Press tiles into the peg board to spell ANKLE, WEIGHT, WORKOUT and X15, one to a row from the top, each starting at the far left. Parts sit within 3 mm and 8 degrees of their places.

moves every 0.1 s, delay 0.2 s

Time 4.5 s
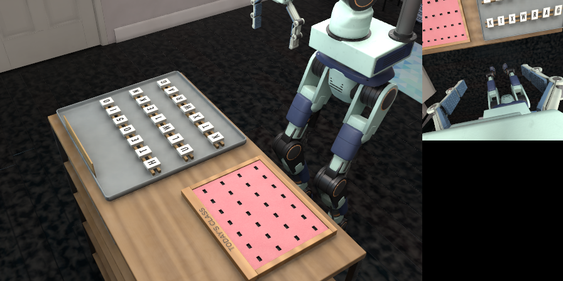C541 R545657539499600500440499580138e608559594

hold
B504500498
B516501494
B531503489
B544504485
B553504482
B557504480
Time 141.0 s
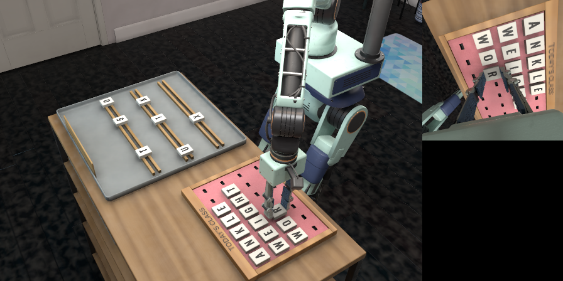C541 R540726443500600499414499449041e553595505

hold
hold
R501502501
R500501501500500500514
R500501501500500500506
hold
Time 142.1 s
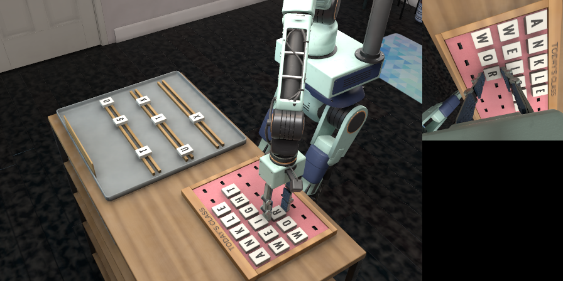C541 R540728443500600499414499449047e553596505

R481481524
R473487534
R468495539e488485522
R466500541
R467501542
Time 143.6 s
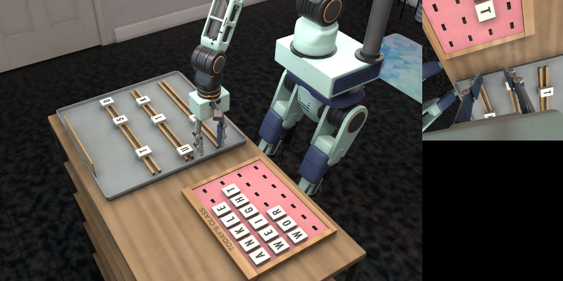C541 R496720500500600498414499449058e533580540

R467500542
R467499542
R465500542
R464501543
R465501542
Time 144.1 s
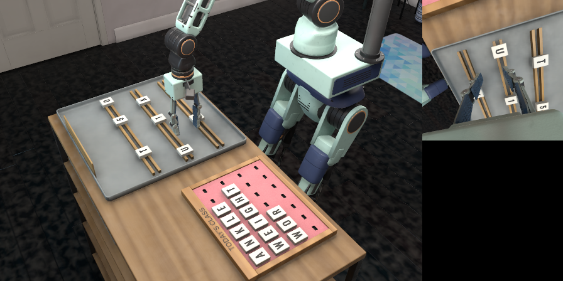C541 R478719523500600498414499449058e525581554

R467501542e487508518
R466501542e487510518
R466500541
R466500543
R468501543
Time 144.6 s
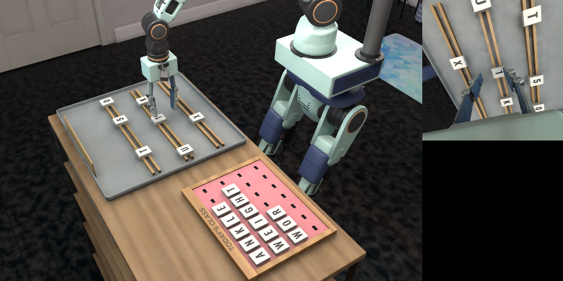C541 R459720546500600499414499449058e517586566

R471504537
R476507530
R484508520
R491508512
R496505504
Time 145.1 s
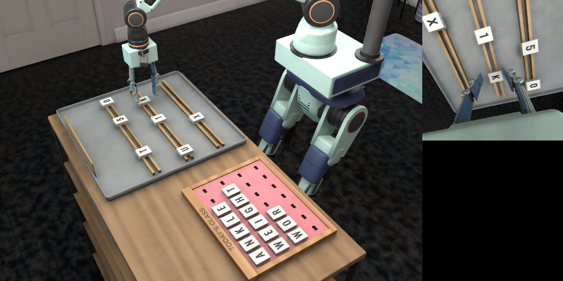C541 R443722567500600498414499449058e510594578

R498502501
hold
hold
hold
R499507500
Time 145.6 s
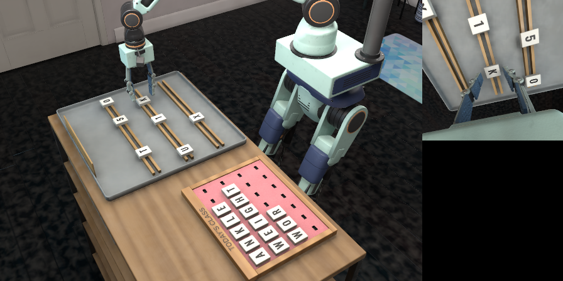C541 R441724570500600499414499449058e508597579

R499513500
R500512500
R500506500
R500502500
hold
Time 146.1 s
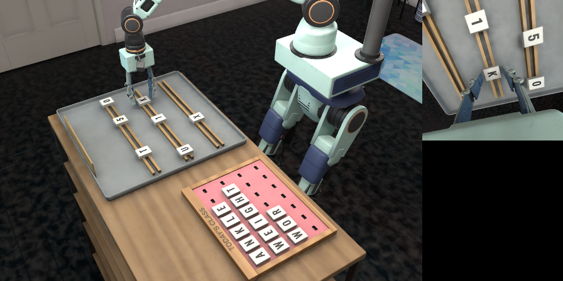C541 R440728570500600499414499449058e506599579

R500500500500500500472
hold
hold
hold
hold
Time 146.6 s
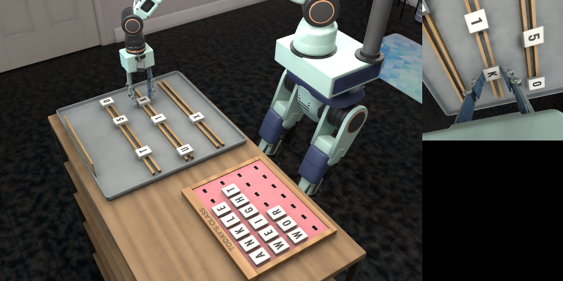C541 R440728570500600499414499449045e506600579

hold
R500499500
R500491500
R502483498
R509476490
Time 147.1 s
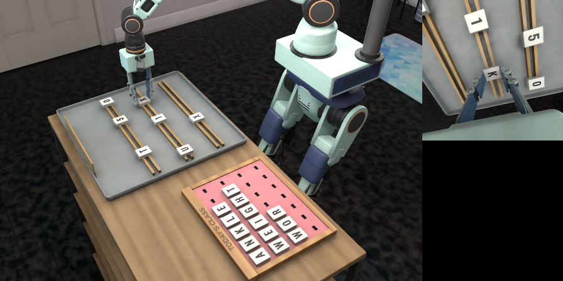C541 R440728570500600499414499449041e506600579

R517476480
R526484468
R532494459
R535499455
R535500455
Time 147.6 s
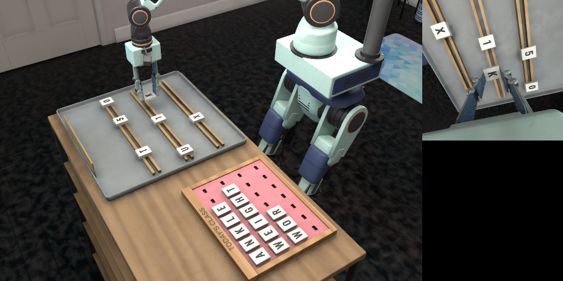C541 R449718560499600499414499449041e513590575

R535501457
R535502457
R534501457
R534500457
R534499458
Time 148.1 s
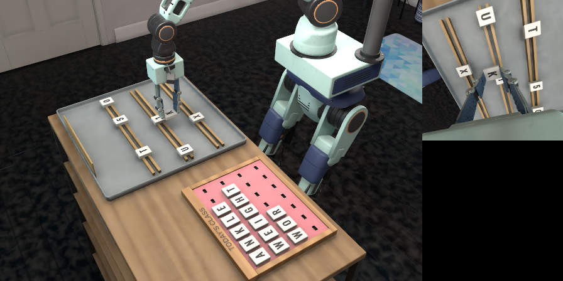C541 R468718535499600499414499449041e521583562

R537499458
R537499457
R536499456
R536499457
R535500458e517499474
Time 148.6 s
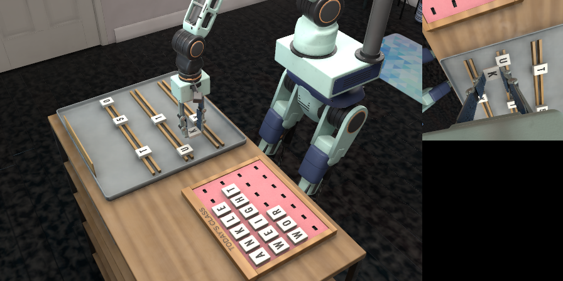C541 R487717512499600499414499449041e529579549

R535501459
R535501458
R536500458
R537499457
R536500457
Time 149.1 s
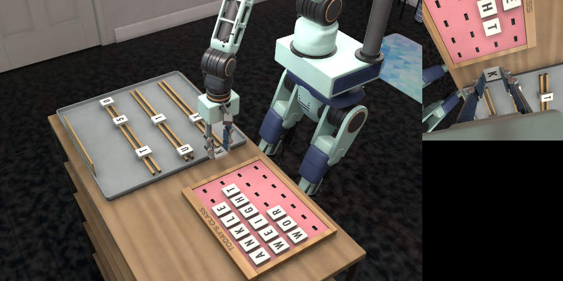C541 R506718488499600499414499449041e538579535

R535501457
R534501457
R533502458
R530505462
R526508468
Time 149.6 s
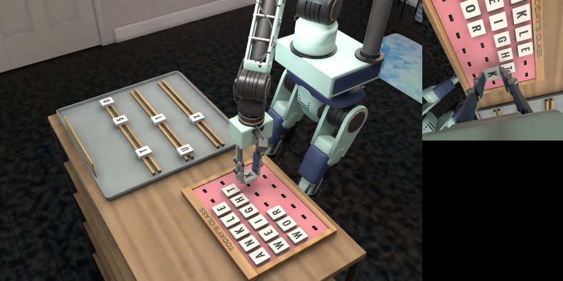C541 R525718465499600499414499449041e546583522

R518509478
R510508488
R504505495
hold
R500500500
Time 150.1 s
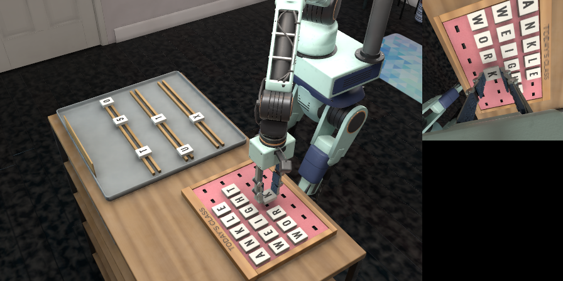C541 R535722452500600499414499449041e551589512

R500500500
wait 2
R499505501
R499511502
R499512502
R500509501
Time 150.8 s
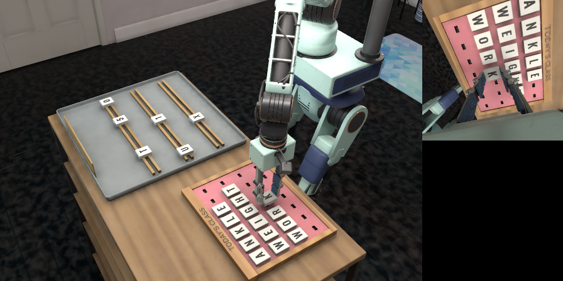C541 R535724452500600499414499449041e551590511

R501508501
R501508500
hold
hold
R500502501
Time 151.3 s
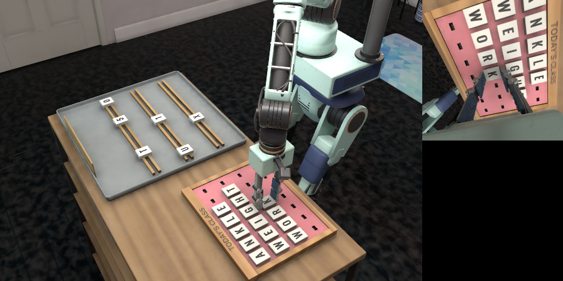C541 R535728452500600499414499449041e550592510

R500502501500500500515
R500502500500500500506
R500501500
hold
R499498500
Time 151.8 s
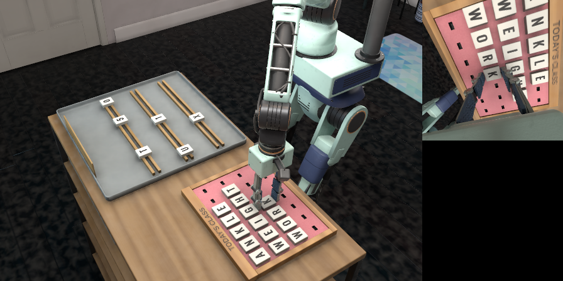C541 R535729452500600499414500449047e549593509

R499492500
R498486502500500500511
R490481509
R480481519
R469487527
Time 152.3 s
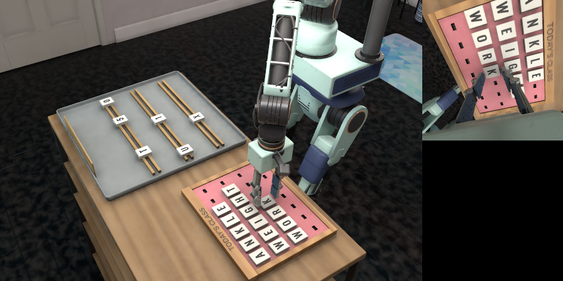C541 R534724453500600499414499449051e550591511

R463494534
R459498537
R459499537
R460500537
R461501535
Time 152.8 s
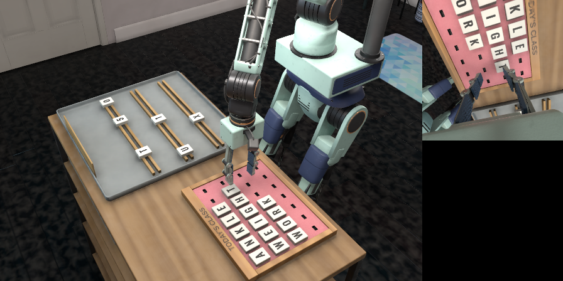C541 R516719470500600499414499449058e542584523

R460501535
R458501537
R458501537e484501518
R460501536
R461501535
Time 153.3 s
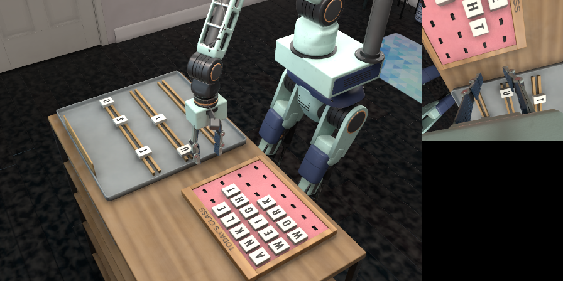C541 R494720490500600499414500449058e532584535

R460501536
R459500537
R460499537
R460498536
R460499536
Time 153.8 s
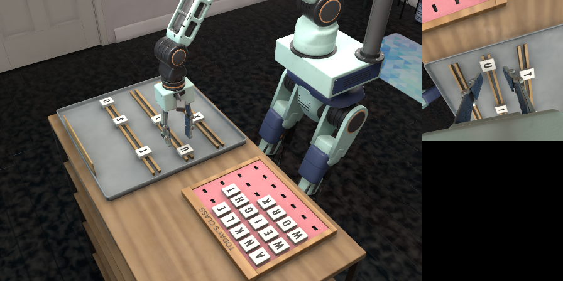C541 R472720510500600499414500449058e522586546

R461499535
R462499536
R462499537
R461500538
R460501537
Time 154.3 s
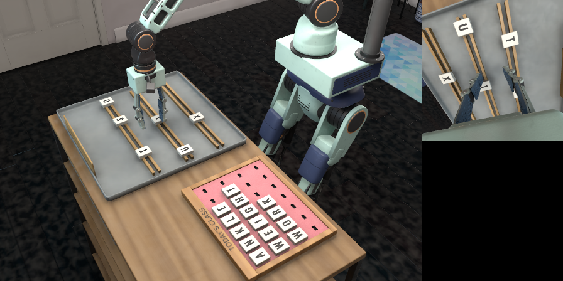C541 R451719530500600499414500449058e513592558

R460501536
R461500536
R461499536
R461500536
R460502536
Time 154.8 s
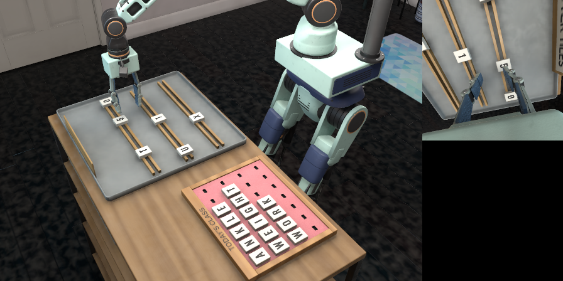C541 R430719551501600499414500449058e504603568

R464505532
R470507526
R480508516
R488508509
R494505504
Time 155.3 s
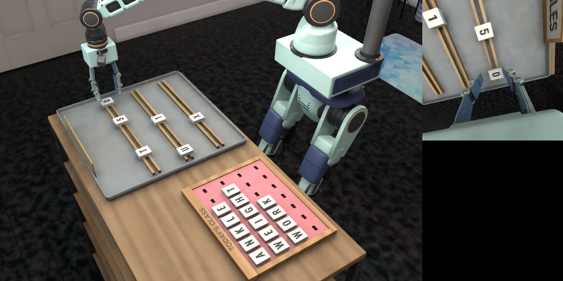C541 R411721568501600499414500449058e495623575

hold
R499500500
hold
R500501500
hold
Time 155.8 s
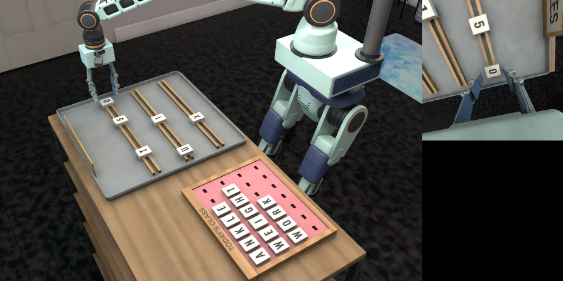C541 R409723569500600499414499449058e494629575

hold
hold
R500507499
R501514499
R501514499
R500507499
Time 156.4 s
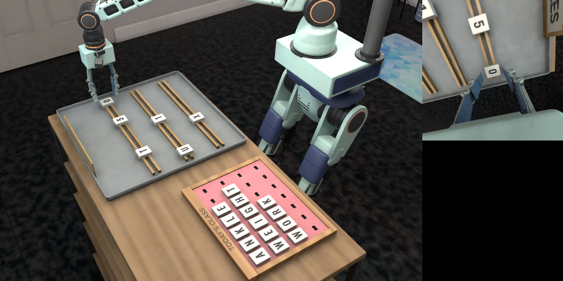C541 R409724569500600499414499449058e494629575

R499502500
hold
R500500500
R500500500500500500472
hold
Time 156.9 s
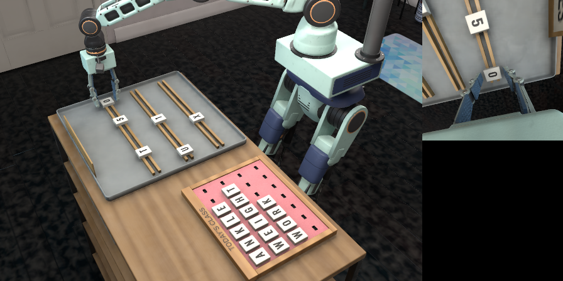C541 R409728569500600499414499449058e493632575

hold
hold
hold
hold
R500498500
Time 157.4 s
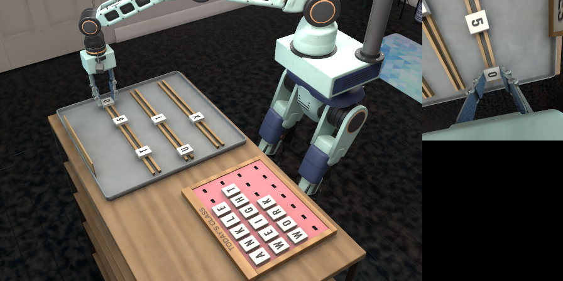C541 R409728569500600499414499449041e493632575

R501491500
R503484499
R510477492
R519477483
R530484472
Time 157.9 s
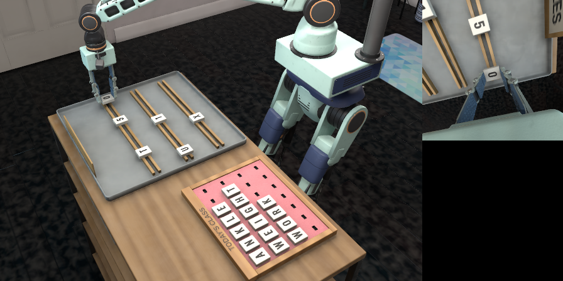C541 R410723569500600499414499449041e494628575

R538494466
R542499463
R542499465
R543499464
R542499463
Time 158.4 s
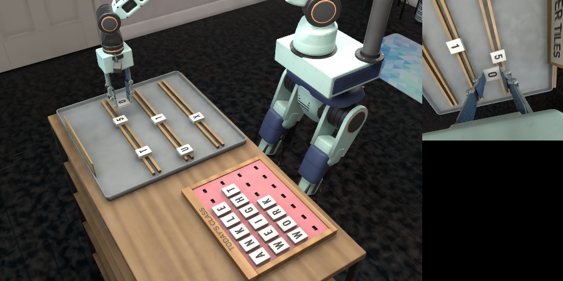C541 R429718552499600499414499449041e502606570

R542500462
R541501463
R540500464
R539499465e518485478
R541500465
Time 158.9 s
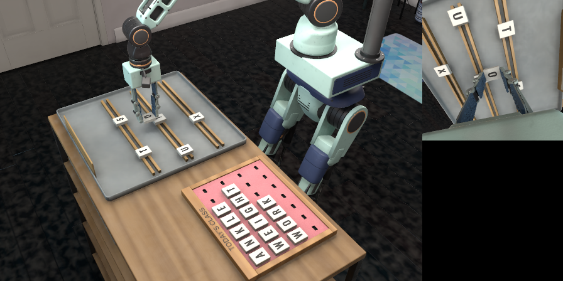C541 R451718532499600499414499449041e512592561

R543501465
R542500465
R541499465
R541500464
R542500464
